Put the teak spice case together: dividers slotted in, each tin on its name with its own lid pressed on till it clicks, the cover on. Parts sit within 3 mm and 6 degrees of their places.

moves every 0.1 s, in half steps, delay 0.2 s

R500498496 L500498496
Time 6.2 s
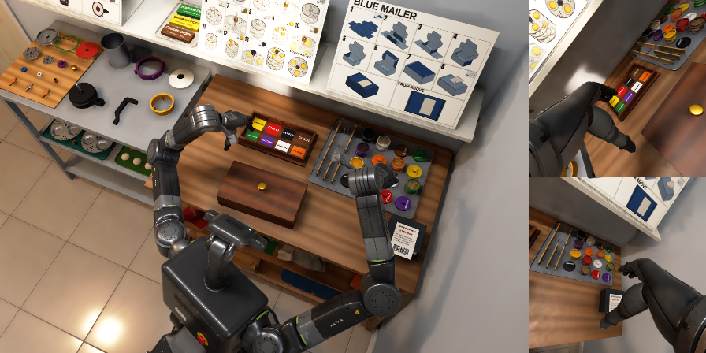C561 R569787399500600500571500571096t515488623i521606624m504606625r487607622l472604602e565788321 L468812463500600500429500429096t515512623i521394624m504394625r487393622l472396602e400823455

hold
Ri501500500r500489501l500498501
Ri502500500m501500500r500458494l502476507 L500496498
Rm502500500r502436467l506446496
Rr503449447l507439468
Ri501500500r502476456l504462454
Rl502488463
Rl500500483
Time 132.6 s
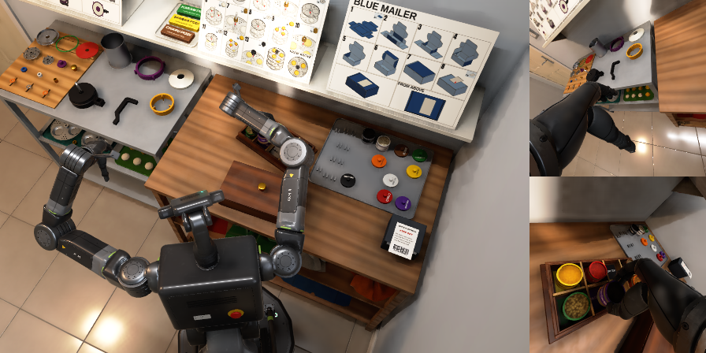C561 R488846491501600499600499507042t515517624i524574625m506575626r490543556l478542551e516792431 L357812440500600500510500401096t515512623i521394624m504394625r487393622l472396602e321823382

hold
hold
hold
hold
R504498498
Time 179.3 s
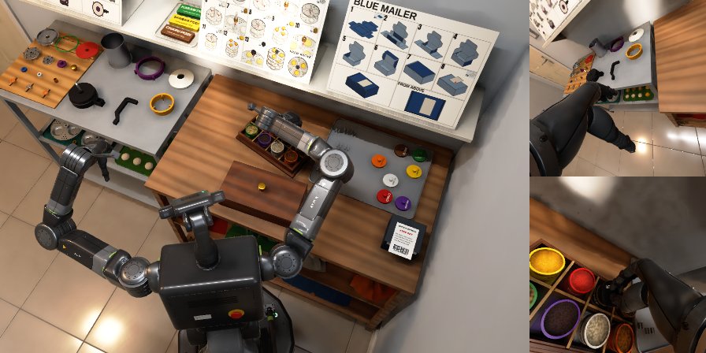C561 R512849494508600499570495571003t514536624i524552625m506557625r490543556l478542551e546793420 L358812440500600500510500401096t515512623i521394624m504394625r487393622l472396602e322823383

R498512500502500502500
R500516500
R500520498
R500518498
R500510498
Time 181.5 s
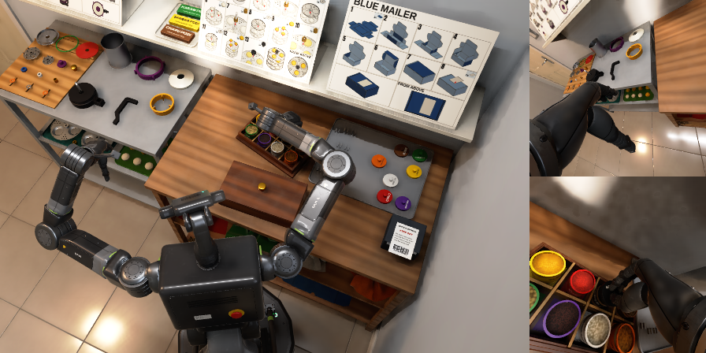C561 R512848494507600498570496571003t515537624i524552625m506557625r490543556l478542551e547794420 L358812440500600500510500401096t515512623i521394624m504394625r487393622l472396602e322823383

R496490504492500492500
R498486502494500494500e474486509
R498482502496500494500e480488505
R498484500e486492504
hold
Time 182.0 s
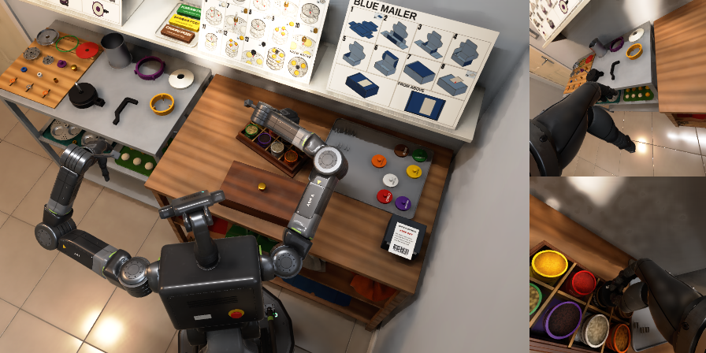C561 R511845495514599493570496572003t515537624i524552625m506557625r490543556l478542551e541791422 L358812440500600500510500401096t515512623i521394624m504394625r487393622l472396602e322823382

hold
hold
hold
R500500498502498496500
R500506496502498494500
R498512496502498492500
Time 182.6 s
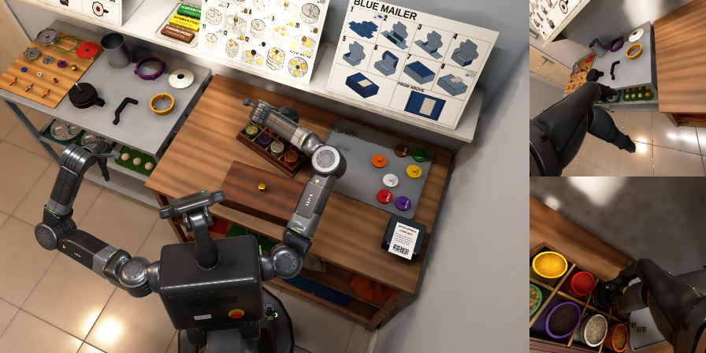C561 R511845495514599492570495572003t515537624i524552625m506557625r490543556l478542551e540791422 L358812440500600500510500401096t515512623i521394624m504394625r487393622l472396602e322823383

R498518496502500494500
R500518496502500496500
R502514496
R504506496
R506502494
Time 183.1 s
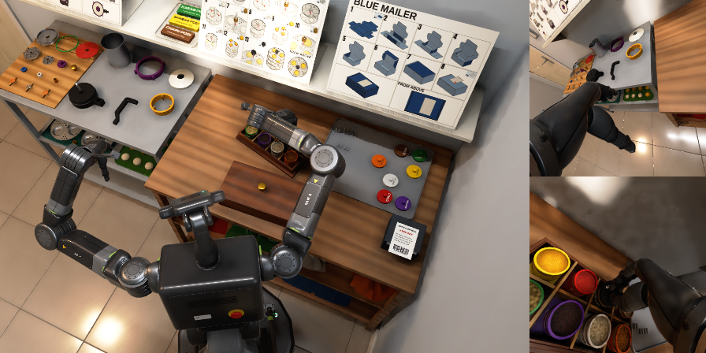C561 R510849495519598494569491572003t515537624i524552625m506557625r490543556l478542551e540792423 L357812440500600500510500401096t515512623i521394624m504394625r487393622l472396602e322823383

R508500492
R508500492
R508500494506500504500
R506502494510500510500
R506504494512500512500
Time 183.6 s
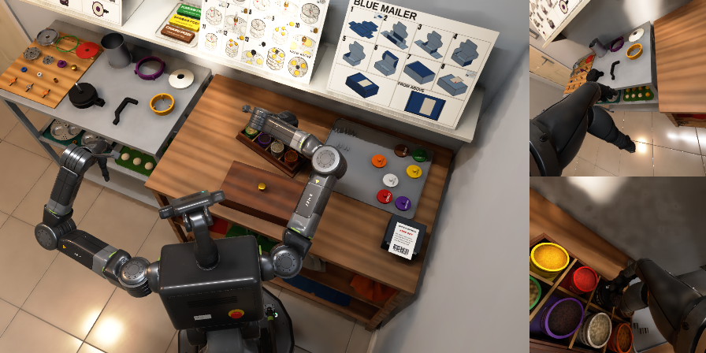C561 R511850494519598495569491572003t515537624i524552625m506557625r490543556l478542551e542793422 L357812440500600500510500401096t515512623i521394624m504394625r487393622l472396602e322823383

R504504496512500512500
R502504498510500510500
R500504500
R498506500
R498508500
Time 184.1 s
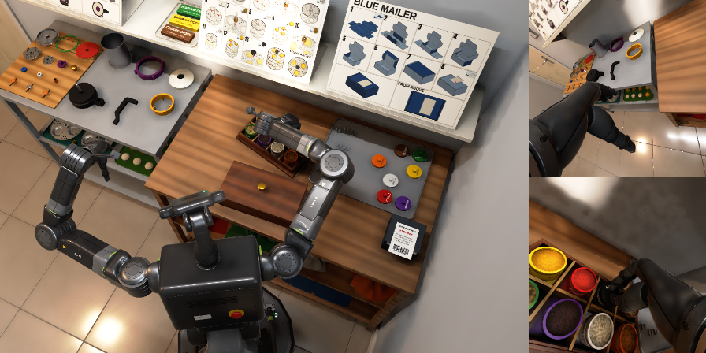C561 R512851494510599504569490571003t514537623i524551625m506557625r490543556l478542551e547794420 L358812440500600500510500401096t515512623i521394624m504394625r487393622l472396602e322823383

R500510498500500500500
hold
R502504496
R504496496
R504494496
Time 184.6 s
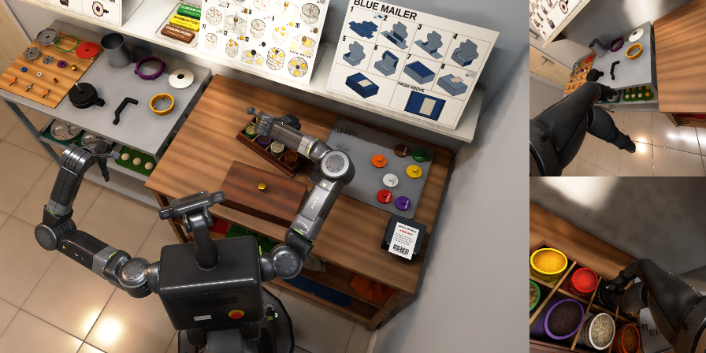C561 R512851494510599504570490571002t514537623i524551625m506558626r490543556l478542551e548795420 L357812440500600500510500401096t515512623i521394624m504394625r487393622l472396602e322823383

Rt500511496i498494497m500491496
hold
R500498496
R500502498e496498502
R500504498t502512496i498496498e496498502
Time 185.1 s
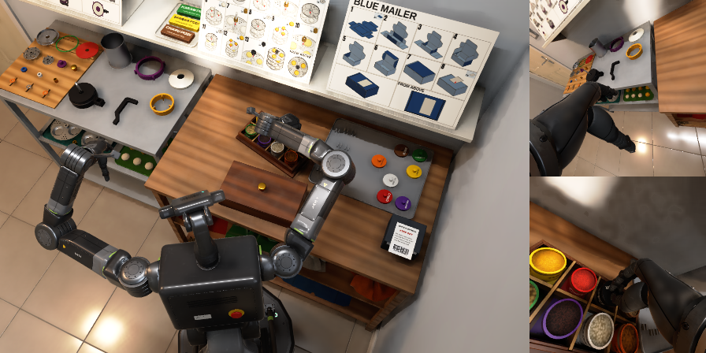C561 R512850493510599504569490571002t513537623i524550624m506558626r490543556l478542551e548794420 L358812440500600500510500401096t515512623i521394624m504394625r487393622l472396602e322823383

R502504498e496498502
hold
hold
R500498498
R500494498
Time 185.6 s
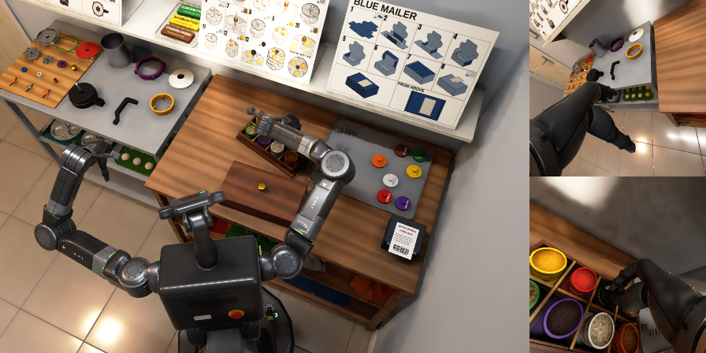C561 R512851493510599504570490571002t513537623i523551624m506558626r490543556l478542551e548794419 L357812440500600500510500401096t515512623i521394624m504394625r487393622l472396602e322823382

R498492500
R498492500
R498496498
R500500498
R500504498
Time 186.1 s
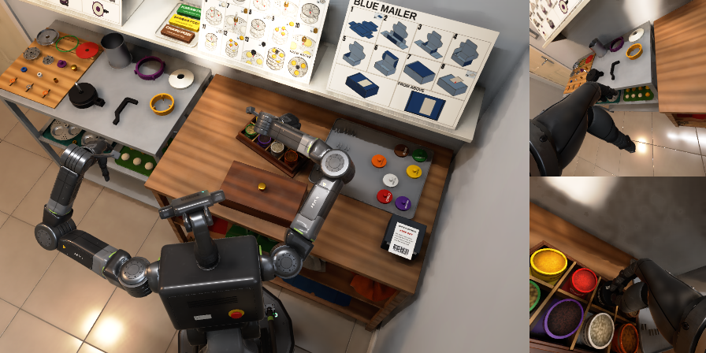C561 R511850494510599504569490571002t513537623i523551624m506558626r490543556l478542551e547793420 L358812440500600500510500401096t515512623i521394624m504394625r487393622l472396602e322823382

R500504498
R502502498
hold
hold
R502502498500504500500t501506498i499498499m500495498
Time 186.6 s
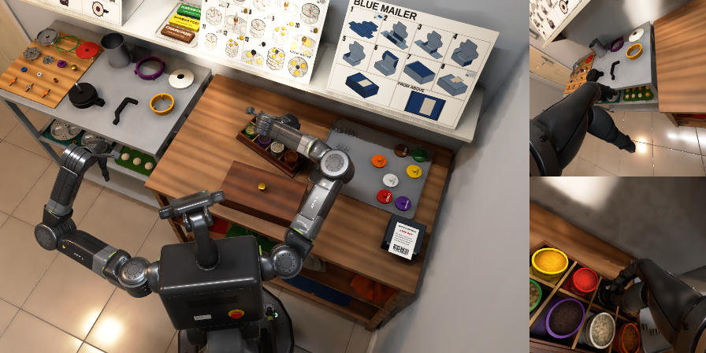C561 R511851494510599504569490571002t513537623i523551624m506558626r490543556l478542551e547794420 L357812440500600500510500401096t515512623i521394624m504394625r487393622l472396602e322823382

R502500498500506500500t499500500i500499500m500499500
R500500498500506500500t500499500i500501500m500501500
R502496496t500498500i500501500m500501500
R506480494t500497500i500502500m500502500
R514464490t500496500i500503499m500502499
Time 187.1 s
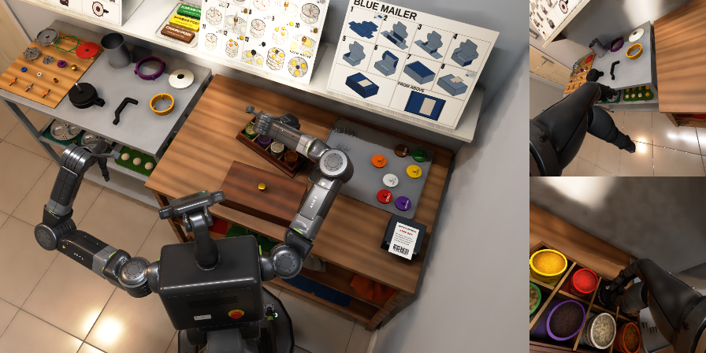C561 R511851494510599504572490569005t513536623i524553625m506560626r490543556l478542551e546794420 L357812440500600500510500401096t515512623i521394624m504394625r487393622l472396602e322823382

R541464473500504502500t501490500i500513500m500508499r500499504l500499503
R567476454500508502500t502492501i500513501e555492456
R592488441500512502500m500505500r500498507l501498506
R600494435500514502500l500499503
R604498433498514504500i500502500r499500503
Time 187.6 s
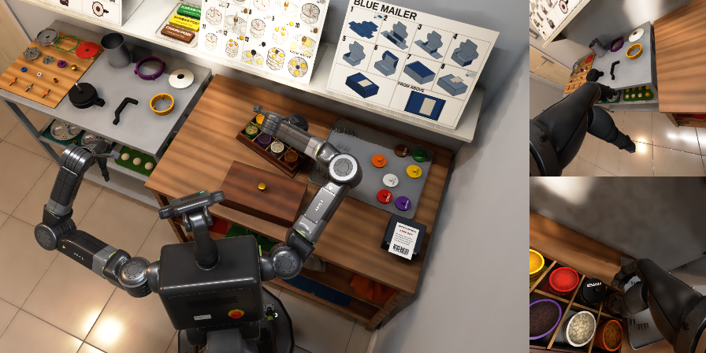C561 R523845486509600503575491566026t514526624i524566625m506568625r490541560l478540554e556792412 L357812440500600500510500401096t515512623i521394624m504394625r487393622l472396602e322823382

R604500431498514504500r500500502l500500502
R604502431498514502500r500500502
R604504431498514502500e562538420
R602504431498514502500r500500502l501500502
R600504431500514502500
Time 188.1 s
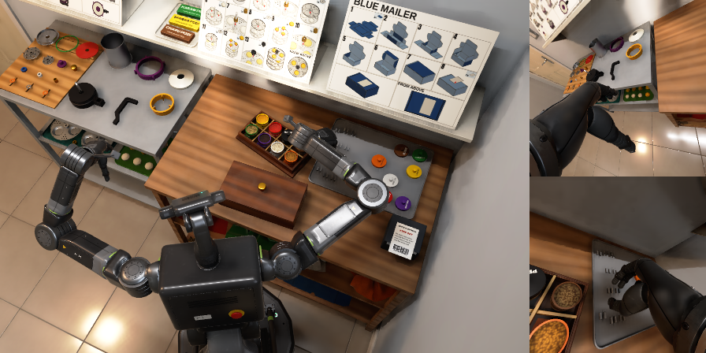C561 R548845469507600502582494556027t515526624i524568625m506568625r490541565l478540558e575801392 L358812440500600500510500401096t515512623i521394624m504394625r487393622l472396602e322823382

R600508433500514502500
R602508433498514502500
R602508433498514502500r500499500
R600508433500514502500
R598510433500514502500
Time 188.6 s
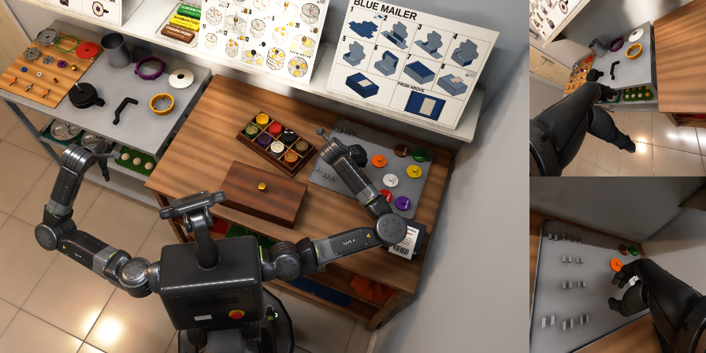C561 R574847452504600500589496546027t515526624i524568625m506568625r490541566l479539559e585817371 L358812440500600500510500401096t515512623i521394624m504394625r487393622l472396602e322823382

R600512433500514502500
R602514431500516502500
R602516431500516502500
R598516433500514502500
R594520435500512502500
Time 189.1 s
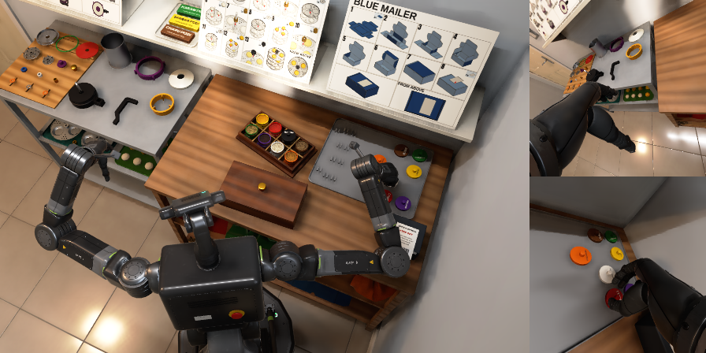C561 R596850437502600500593498536027t515526624i524568625m506568625r490540566l479539559e586831357 L358812440500600500510500401096t515512623i521394624m504394625r487393622l472396602e322823382

R578522446500510502500
R555522462500508500500
R529514479
hold
hold
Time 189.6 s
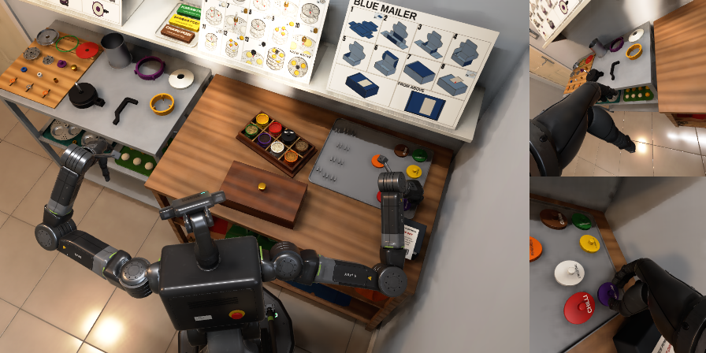C561 R616857423500600500596500527027t515526624i524568625m506568625r490540566l479539559e584840344 L358812440500600500510500401096t515512623i521394624m504394625r487393622l472396602e322823382

hold
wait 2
R496496500
hold
hold
R498498500
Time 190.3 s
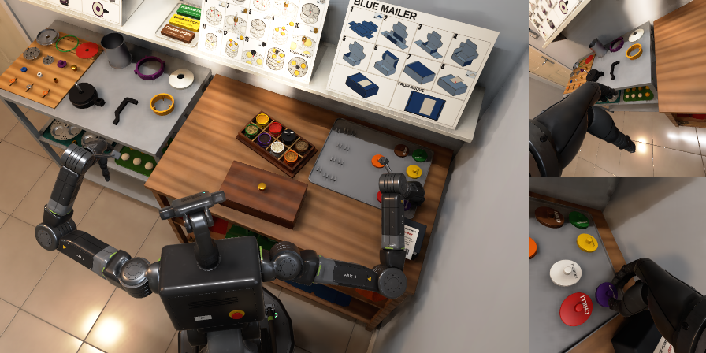C561 R615856423500600500596500527027t515526624i524568625m506568625r490540566l479539559e584840344 L358812440500600500510500401096t515512623i521394624m504394625r487393622l472396602e322823382

hold
hold
R498508498
R498518498
R498524498
R498522500
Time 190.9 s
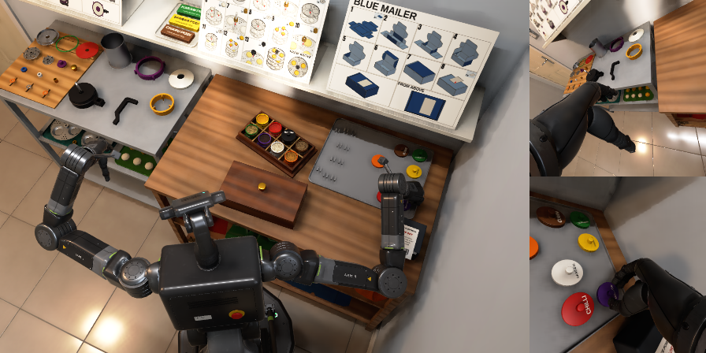C561 R615858424500600500596500527027t515526624i524568625m506568625r490540566l479539559e584840344 L358812440500600500510500401096t515512623i521394624m504394625r487393622l472396602e322823382

hold
R500502498500502500500
R500498498
hold
hold
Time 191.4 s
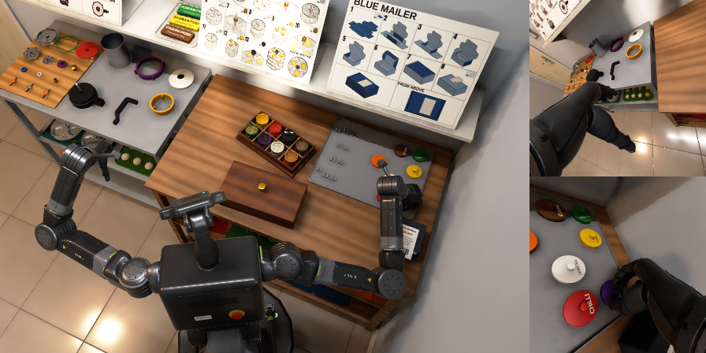C561 R615862424500600500596500526027t515526624i524568625m506568625r490540566l479539559e584840343 L358812440500600500510500401096t515512623i521394624m504394625r487393622l472396602e322823382

Rt500505500i500495500m501495500
hold
Ri500495500m500495500
Rt500504500i500495500m500495500
Ri500495500m500495500
Rt500504500i500495500m500495500
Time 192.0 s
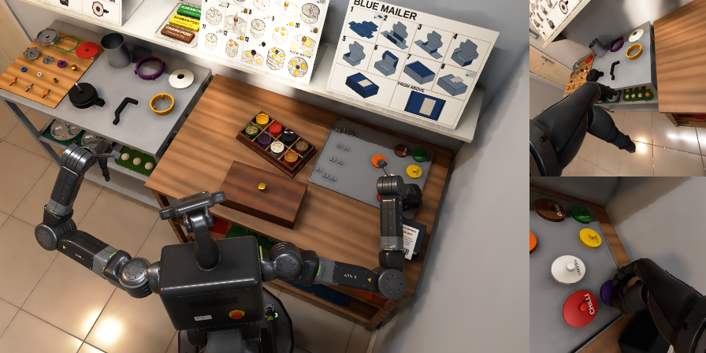C561 R615862424500600500596500526016t515531624i524562625m506562625r490540566l479539559e584840343 L358812440500600500510500401096t515512623i521394624m504394625r487393622l472396602e322823382

Rt500504500i500495500m500495500
Rt500504500i500495500m500495500
Rt500499500i500494500m500499500
Rt500501500m500498499
Rt501508498i499498499m499496498r500500499
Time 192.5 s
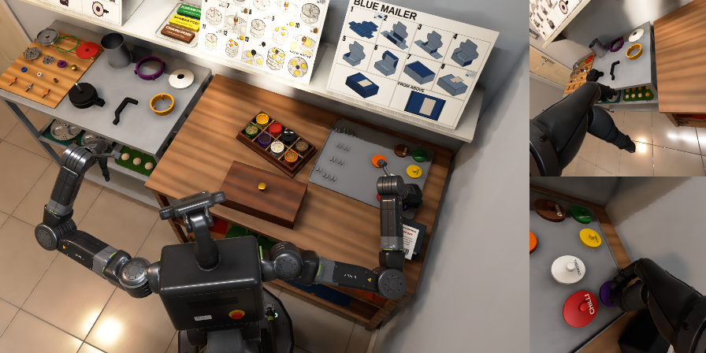C561 R615862424500600500596500526007t515534625i524556626m507557626r490540566l479539559e584840343 L358812440500600500510500401096t515512623i521394624m504394625r487393622l472396602e322823382

Rt501514496i499497498m499494497r500500497l500500497
Ri499498498
Ri499495498m500494498r500500497
Rr500500497l501501498
Rr500500497l501501498
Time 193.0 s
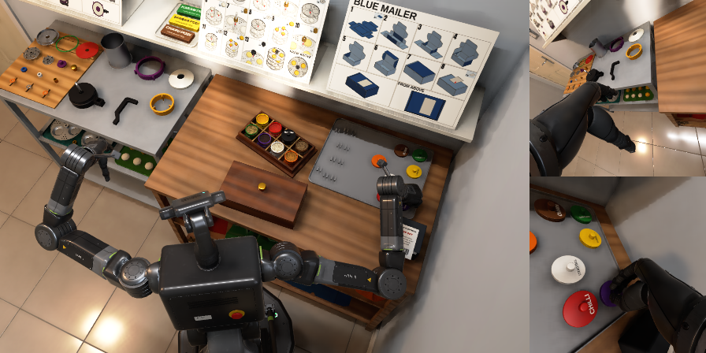C561 R615862424500600500596500526004t515536624i524555625m506556626r490540563l479540557e584840343 L358812440500600500510500401096t515512623i521394624m504394625r487393622l472396602e322823382

Rm500493497r500500497l501501498
Rr500500497l500500498
hold
Rt500511497r500501497l500500498
Re502488496
Re504474488
Rm499494497r499501499l500501499e506460488
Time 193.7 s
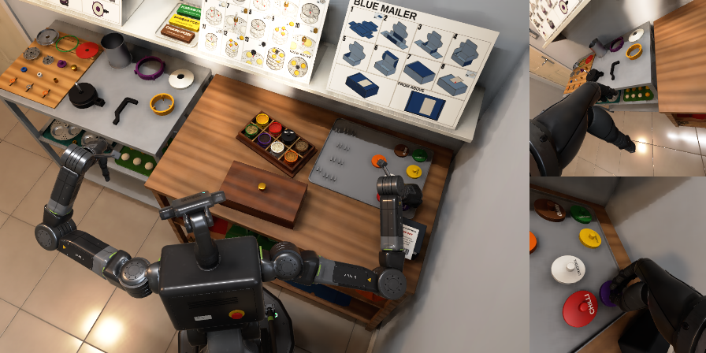C561 R615862424500600500596500526005t516535624i524554625m507556626r490540558l479541553e584840342 L358812440500600500510500401096t515512623i521394624m504394625r487393622l472396602e322823382

Re506458486
Re506462488
Rr500502499e502462490 Le500496498
Re502458492
Re502458494
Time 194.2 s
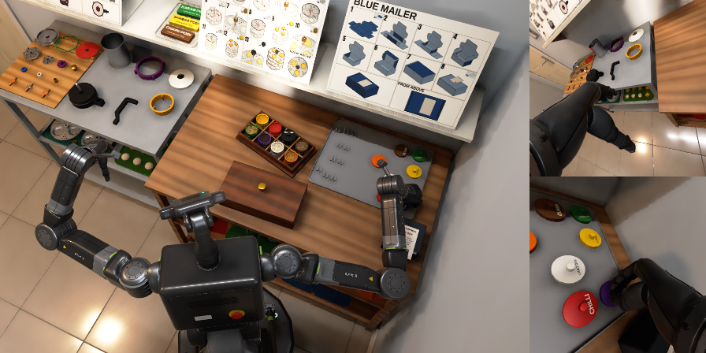C561 R615862424500600500596500526004t516536625i524554625m506556626r490541557l478542551e585832340 L358812440500600500510500401096t515512623i521394624m504394625r487393622l472396602e322823383

Re500462492
Re500462496
Re498460494
Re498460496
Re498462500
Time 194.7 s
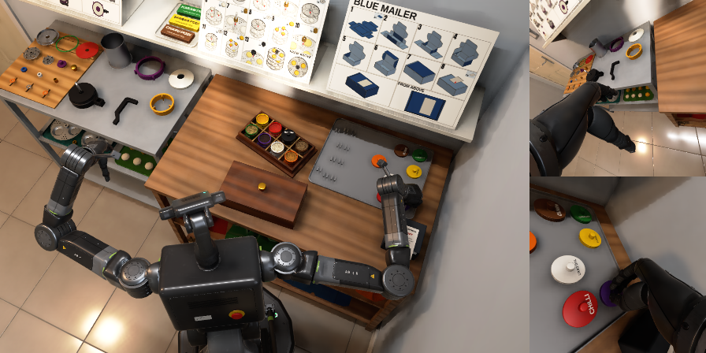C561 R615862424500600500596500526004t516536625i524554625m506556626r490543556l478542551e585820338 L358812440500600500510500401096t515512623i521394624m504394625r487393622l472396602e322823382

Rt499511496e496458498
Re496456500
Re494454500
Re494454502
Re492452504
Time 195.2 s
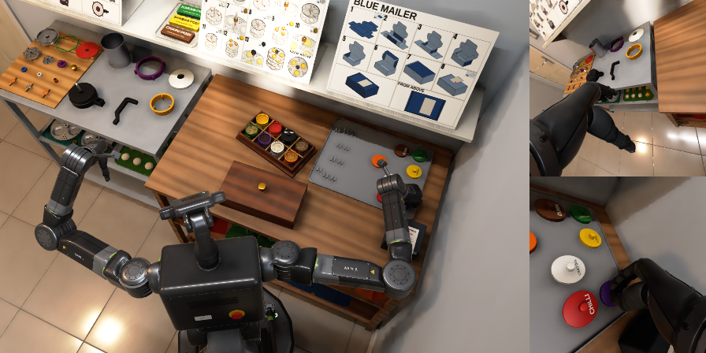C561 R615862424500600500596500526004t515536624i524554625m506556626r490543556l478542551e584810337 L358812440500600500510500401096t515512623i521394624m504394625r487393622l472396602e322823382

Re490450506
Re488450508
Re488448510
Re486448512
Re484446516
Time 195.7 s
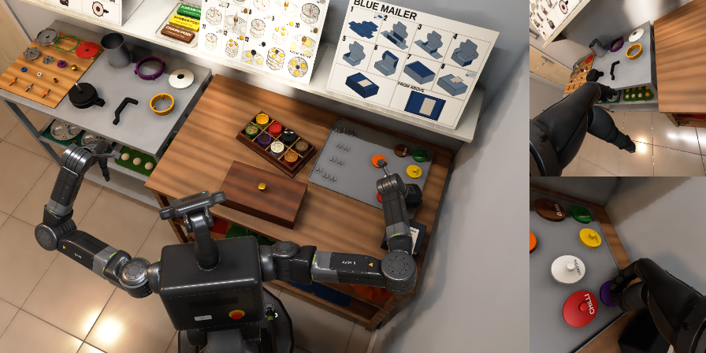C561 R615862424500600500596500526004t515536624i524554625m506556626r490543556l478542551e582797339 L358812440500600500510500401096t515512623i521394624m504394625r487393622l472396602e322823382

Re481446517
R494478502e482452513
R484450506e484466504
R461430519498500500500e490478504
R435426532
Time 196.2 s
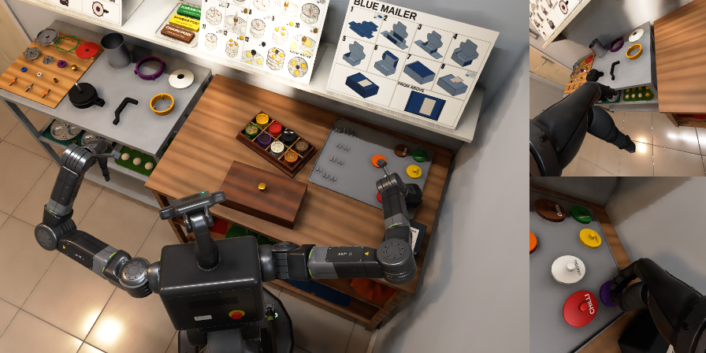C561 R615861424500600500596500526004t515536624i524554625m506556626r490543556l478542551e578787343 L358812440500600500510500401096t515512623i521394624m504394625r487393622l472396602e322823382

R413436544496498498500
R403450551t499513496i498494498m500493497
R398462553496500498500t499514496m500492497
R394468555t500515495i498493497e500498574
R394474555498500500500e492488580
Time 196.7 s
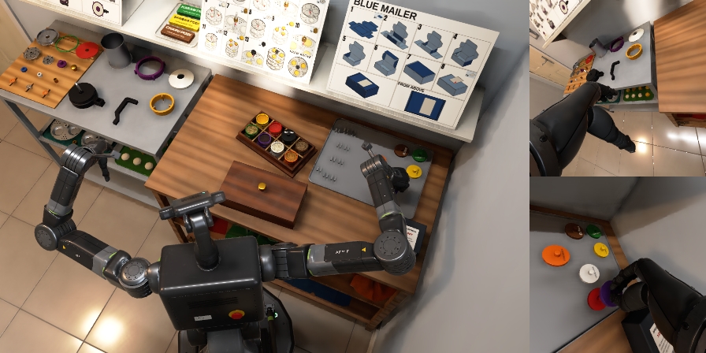C561 R596845434502600498596499527004t515536624i524554625m506556626r490543556l478542551e578784351 L358812440500600500510500401096t515512623i521394624m504394625r487393622l472396602e322823382

R394476555498500498500e478472585
R396480555m500491496e461458589
R394484555498500500500
R392486557498498500500
R392488557498498500500
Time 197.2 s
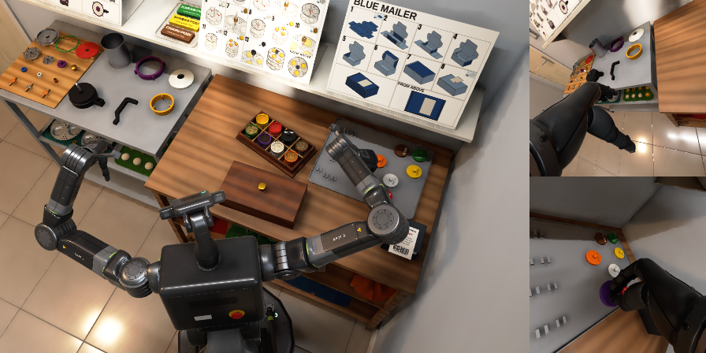C561 R571839448504600495596498526004t515536624i524554625m507557626r490543556l478542551e571776373 L358812440500600500510500401096t515512623i521394624m504394625r487393622l472396602e322823382

R392488557498498500500e429470590
R392490557498500500500e441496590
R392494557498500500500e443510592
R392496557498500498500e437516590
R392498555e431520588
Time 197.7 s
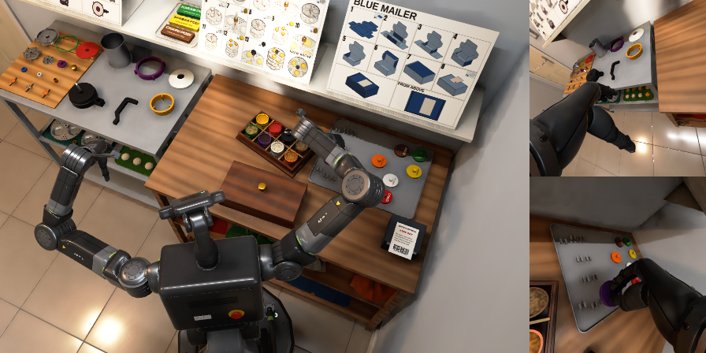C561 R544837463505600492596497527004t515536624i524553625m507557626r490543556l478542551e555771395 L358812440500600500510500401096t515512623i521394624m504394625r487393622l472396602e321823382

R394500555498500500500e430526582
R421498542e446522561
R459500519e469514533
Re496506508
Rt501512496i498495498m499492496
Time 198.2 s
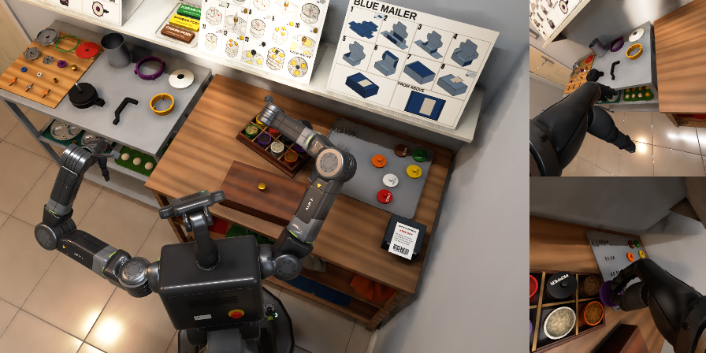C561 R520837476506599490596497527004t515536624i524553625m507557626r490543556l478542551e541775412 L357812440500600500510500401096t515512623i521394624m504394625r487393622l472396602e321823382

Rt500510497i499496499m499493497
hold
hold
R504498500m499492496
R506498498
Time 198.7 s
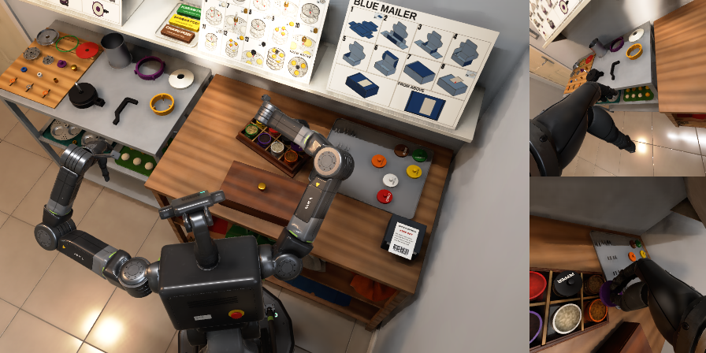C561 R520837476506599490596497527004t515536624i524554625m507557626r490543556l478542551e541775412 L358812440500600500510500401096t515512623i521394624m504394625r487393622l472396602e321823382

hold
R502498498
hold
hold
R474500513498498498500e489532530
R447500527e482572560
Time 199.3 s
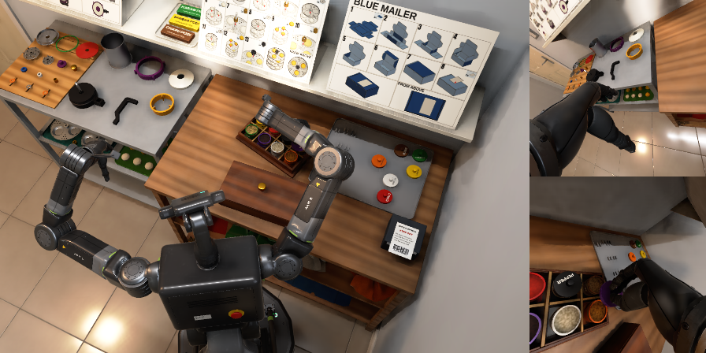C561 R521838476506599490596497527004t515536624i524554625m506556626r490543556l478542551e542775412 L358812440500600500510500401096t515512623i521394624m504394625r487393622l472396602e321823382

R439504530t501512496i498495498e484604572
R463504519t501514496m500491496e493578546
Rt501515495i498494498
Rt501513496i499495498m500492496
Rt501510496i499496498m499493496
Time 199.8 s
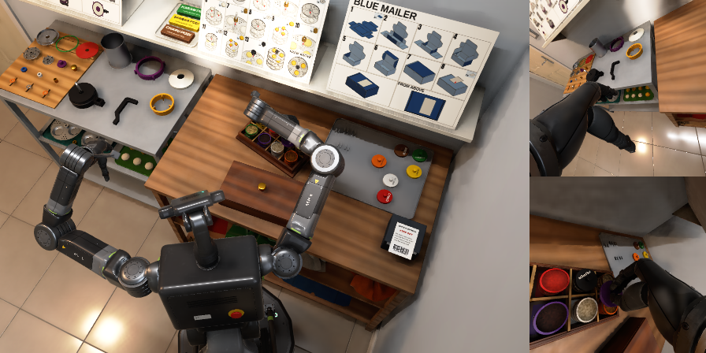C561 R511838481507599489596497528004t515536624i524554625m506556626r490543556l478542551e539790423 L357813440500600500510500401096t515512623i521394624m504394625r487393622l472396602e321823382

hold
hold
R498498500500490500500m500493497e500492496
R496496500500480500500e502482490
R494496500500472500500
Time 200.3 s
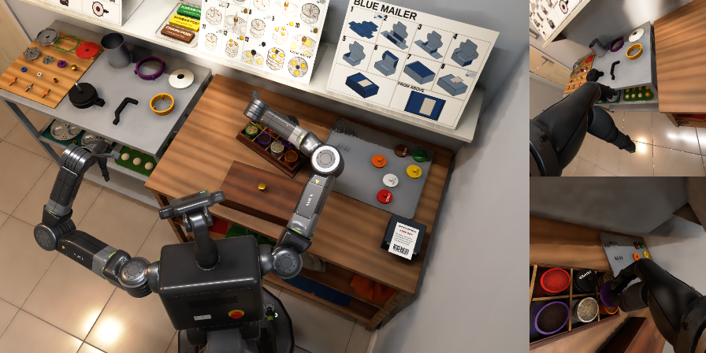C561 R511838481507599489596496528004t515536624i524554625m506556625r490543556l478542551e540790423 L357812440500600500510500401096t515512623i521394624m504394625r487393622l472396602e321823382

R492496502500468500500
R490498502500468500500
R488498504500468500500
R486498504500466500500
R484498506500466498500
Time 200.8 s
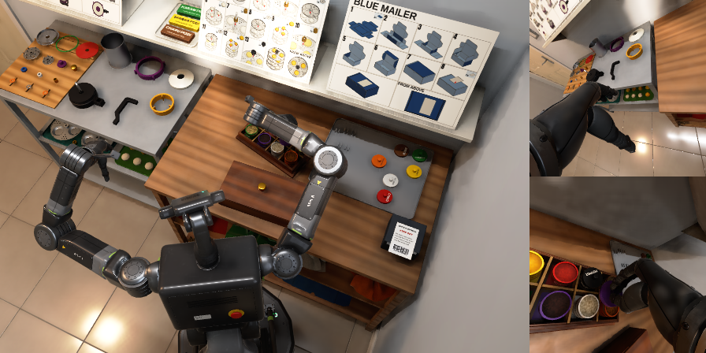C561 R509838482509599491587496548004t515536624i524554625m506556626r490543556l478542551e542788420 L357812440500600500510500401096t515512623i521394624m504394625r487393622l472396602e321823382

R482498505500468500500
R482498505500468500500
R482498505500468500500
R480498505500466500500
R478498507500466500500t499510497
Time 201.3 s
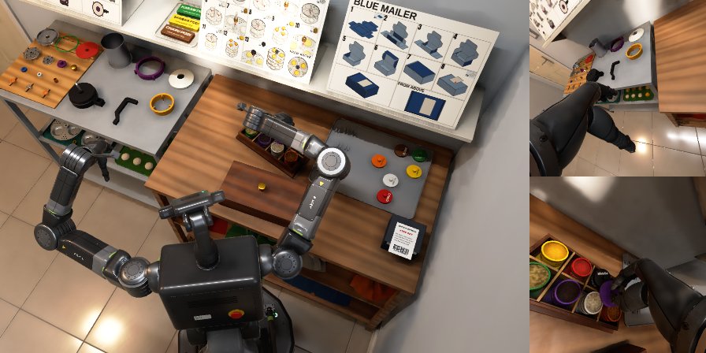C561 R505838484513599493568496573004t515536624i524554625m506556626r490543556l478542551e544787419 L357812440500600500510500401096t515512623i521394624m504394625r487393622l472396602e321823382

R476498507500466500500
R478498507500468500500
R478498507500468500500e504508502
R476498509500468500500e504512504
R474498509500466500500
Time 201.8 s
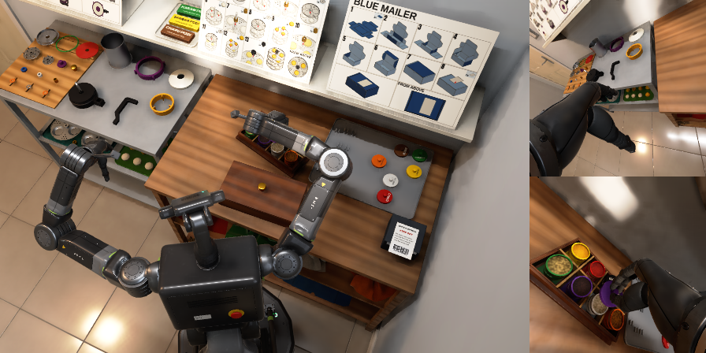C561 R499838486515599497545496589004t515535624i524554625m506556626r490543556l478542551e545788418 L357812440500600500510500401096t515512623i521394624m504394625r487393622l472396602e321823382

R472500509500466500500
R472502509502466500500
R472510509502468500500
R474520509500468500500
R476528509500472500500
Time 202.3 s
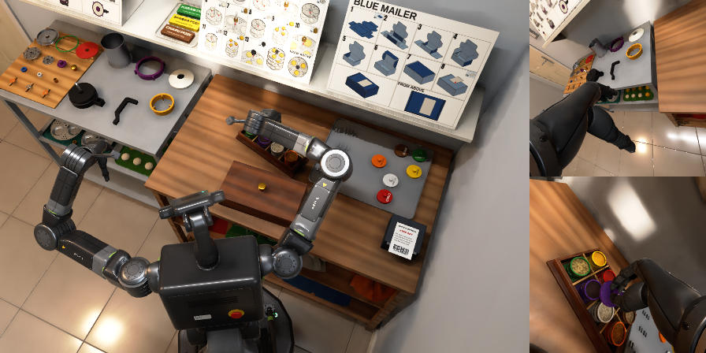C561 R492839489516599501520496598004t515535624i524554625m506556626r490543556l478542551e546789419 L357812440500600500510500401096t515512623i521394624m504394625r487393622l472396602e321823382

R480530507500478500500
R488520502500486500500
hold
hold
hold
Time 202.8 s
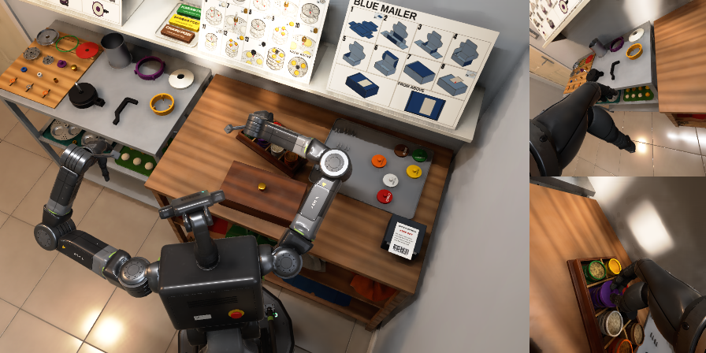C561 R487845492516599504498496600004t515535624i524554625m506556626r490543556l478542551e546793420 L357812440500600500510500401096t515512623i521394624m504394625r487393622l472396602e321823382

hold
R502508498502500502500
R502516496504500504500
R502518496
R502512496
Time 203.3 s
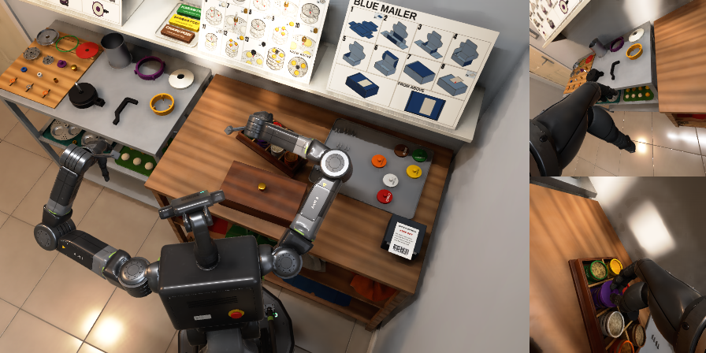C561 R487847491515599505498495600004t515535624i524554625m506556626r490543556l478542551e547793420 L357812440500600500510500401096t515512623i521394624m504394625r487393622l472396602e321823382

R506506498502500500500
R508502498
R510498498e508512500
R508498498500500502500e506510500
R508500498500500508500
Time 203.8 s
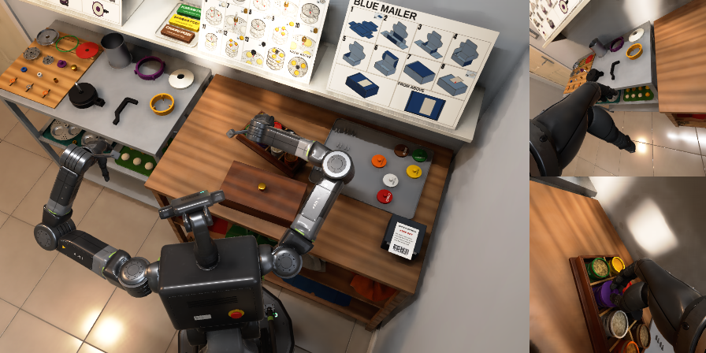C561 R488849491514599506498494600004t515535624i524554625m506556626r490543556l478542551e548795420 L357812440500600500510500401096t515512623i521394624m504394625r487393622l472396602e321823382

R508502498500500514500
R508504498499500518500
R506504498499500518500
R502502498500500512500
R500504498500500508500
